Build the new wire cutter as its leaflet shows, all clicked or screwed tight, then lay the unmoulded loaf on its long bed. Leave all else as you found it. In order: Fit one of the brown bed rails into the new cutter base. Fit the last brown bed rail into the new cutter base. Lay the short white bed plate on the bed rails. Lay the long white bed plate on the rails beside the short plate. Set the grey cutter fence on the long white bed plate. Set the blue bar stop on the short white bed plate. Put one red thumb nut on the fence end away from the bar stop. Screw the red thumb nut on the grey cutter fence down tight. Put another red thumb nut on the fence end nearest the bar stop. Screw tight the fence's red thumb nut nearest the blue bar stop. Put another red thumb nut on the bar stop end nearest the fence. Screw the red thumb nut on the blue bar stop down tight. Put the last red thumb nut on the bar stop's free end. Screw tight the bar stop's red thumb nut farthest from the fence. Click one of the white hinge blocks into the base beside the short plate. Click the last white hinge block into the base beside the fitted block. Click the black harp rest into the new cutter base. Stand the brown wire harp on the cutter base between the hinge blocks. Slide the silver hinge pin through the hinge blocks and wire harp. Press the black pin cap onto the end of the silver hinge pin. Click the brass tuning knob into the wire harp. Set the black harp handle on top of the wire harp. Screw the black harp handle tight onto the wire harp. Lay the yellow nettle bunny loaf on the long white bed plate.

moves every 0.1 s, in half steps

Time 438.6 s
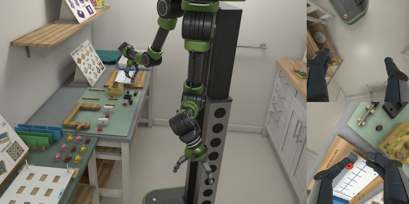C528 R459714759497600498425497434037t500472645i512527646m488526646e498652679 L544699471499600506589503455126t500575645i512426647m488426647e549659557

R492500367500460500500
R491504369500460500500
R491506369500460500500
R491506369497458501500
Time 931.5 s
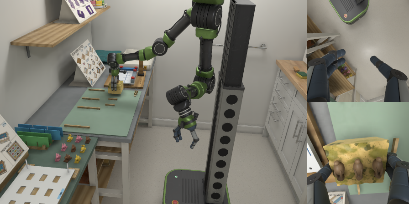C528 R431723736500600499491499400100t500442645i512559647m488559647e511639710 L541699527501600506573504432059t500539645i512463647m488462646e571659609

R518438561500498500500
R523448591
R525462608500496500500
R526472619
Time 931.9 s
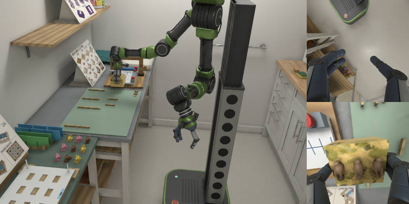C528 R435715751500600499493499400100t500442645i512559647m488559647e516642714 L541700527501600506573504432059t500539645i512463647m488462646e571659609

R527480622
R529484621502498501500
R528486620502496501500
R529488619
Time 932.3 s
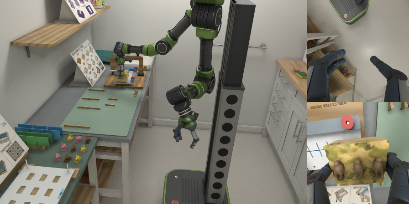C528 R439713772500600499495499400100t500442645i512559647m488559647e518642722 L541699527501600506573504432059t500539645i512463647m488462646e571659609

R528490616500496500500
R524490601
R520492578
R514492548502498501500
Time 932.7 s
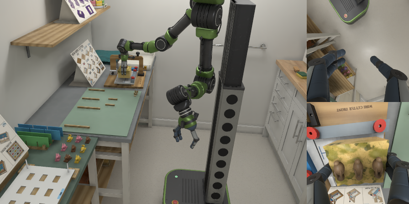C528 R443713788500600498496498400100t500442645i512559647m488559647e517639731 L541699527501600506573504432059t500539645i512463647m488462646e571659609

R507492522
hold
hold
hold
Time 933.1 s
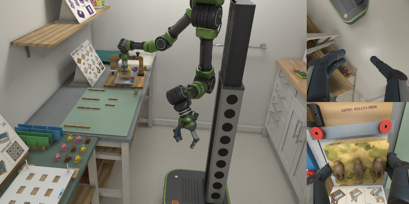C528 R444713790500600499497499400100t500442645i512559647m488559647e517638732 L541699527501600506573504432059t500539645i512463647m488462646e571659609

hold
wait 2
R503492495
hold
hold
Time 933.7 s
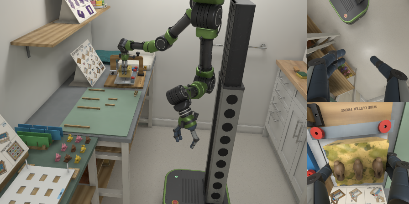C528 R444713790500600499497499400100t500442645i512559647m488559647e518638732 L541699527501600506573504432059t500539645i512463647m488462646e571659609

hold
hold
R503506499
R502518501
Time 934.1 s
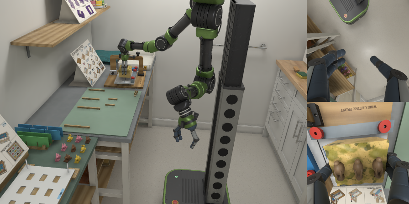C528 R444714790500600499497499400100t500442645i512559647m488559647e518638732 L541699527501600506573504432059t500539645i512463647m488462646e571659609

R502522501
R502516501499502502500
R503510499
R504506497
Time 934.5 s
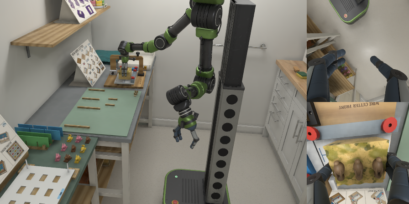C528 R444718790500600499496499400100t500442645i512559647m488559647e516637733 L541699527501600506573504432059t500539645i512463647m488462646e571659609

R504506497500500500500
R501506498
R501504498
hold
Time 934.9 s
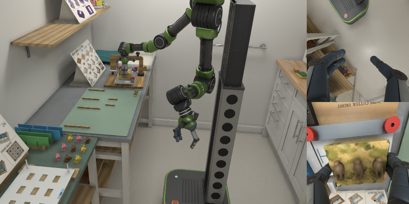C528 R443720790500600499496499400100t500442645i512559647m488559647e515636733 L541699527501600506573504432059t500539645i512463647m488462646e571659609

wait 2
R504498497t500511501i500490501m500491501
Rt500504500i500497500m500497500
Rt500499500i500501500m500501500
Rt500498500i500502500m500502500
Rt500497500i500503500m500503500
Rt500496500i500504500m500504500
Rt500490500i500509500m500509500
Ri500507500m500507500
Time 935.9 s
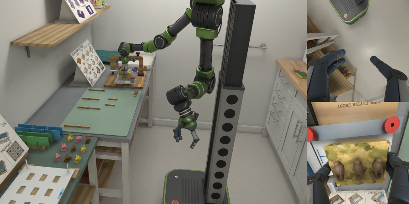C528 R444720790500600499496499400114t500434645i512565647m488565647e515636733 L541700527501600506573504432059t500539645i512463647m488462646e571659609

Rt500495500
hold
R503496499
R503484499
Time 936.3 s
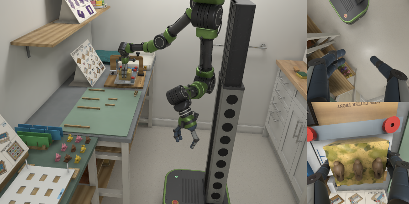C528 R444719790500600499496499400123t500429645i512569647m488569646e515636733 L541699527501600506573504432059t500539645i512463647m488462646e571659609

R503468499
R503442499
R508424497t500497500i500504500m500504500
R534418495t500496500i500505500m500505500
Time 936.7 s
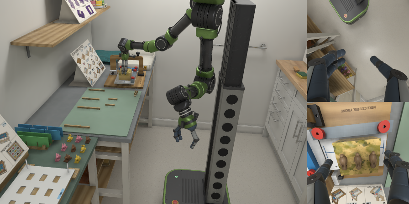C528 R444710790499600499496499400126t500428645i512572646m488572646e518638732 L541699527501600506573504432059t500539645i512463647m488462646e571659609

R566422494
R597426492
R613428491
R619428492
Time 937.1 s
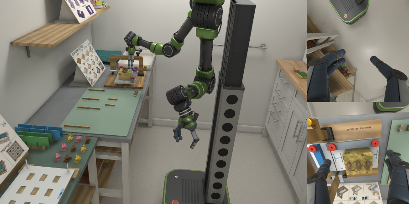C528 R459698788499600499496499400126t500425645i512574646m488574646e530648727 L541699527501600506573504432059t500539645i512463647m488462646e571659609

R617432491
R608436491
R595446491
R573458493
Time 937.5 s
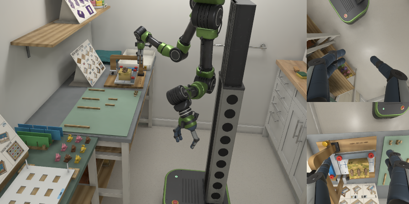C528 R476688787499600499496499400126t500425645i512574646m488574646e543654722 L541699527501600506573504432059t500539645i512463647m488462646e571659609

R552470495
hold
R513492500
hold
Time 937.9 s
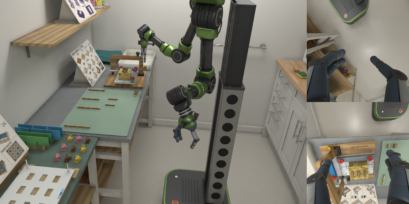C528 R481685787499600499496499400126t500425645i512574646m488574646e546656721 L541700527501600506573504432059t500539645i512463647m488462646e571659609

hold
R503498499
hold
hold
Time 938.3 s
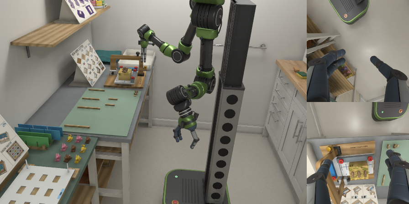C528 R481685787500600499496499400126t500425645i512574646m488574646e546656721 L541699527501600506573504432059t500539645i512463647m488462646e571659609

hold
hold
hold
hold
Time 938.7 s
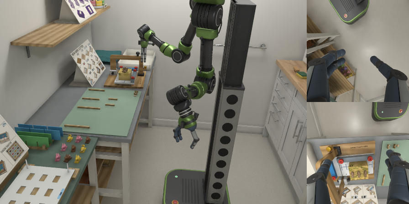C528 R481685787500600499496499400126t500425645i512574646m488574646e546656721 L541699527501600506573504432059t500539645i512463647m488462646e571659609

done
